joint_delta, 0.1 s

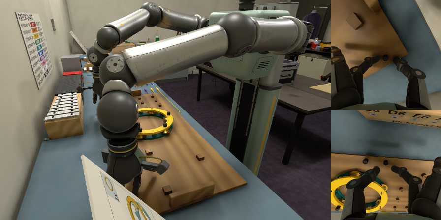R joints 106 -1 -132 52 -66 37 -130, 676 -84 880, 0 -3 -100, 8 -100 3, 25, tips 0 -23 144, 23 103 129, 0 20 146, -23 101 131. L joints 98 17 -139 34 -68 43 -23, 703 354 848, -2 -1 -100, 71 70 -2, 30, tips 0 26 146, 23 -101 131, 0 -21 147, -23 -102 129. Torso joints 662. Base. Camera 769 685 1239, -39 -81 -43, -90 44 0

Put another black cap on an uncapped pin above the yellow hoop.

R500500500500500500500501t500500500i500500500m500500500r500502498 L499501499501499504499497t500497499i500498498m500500500r500500500 B500500500
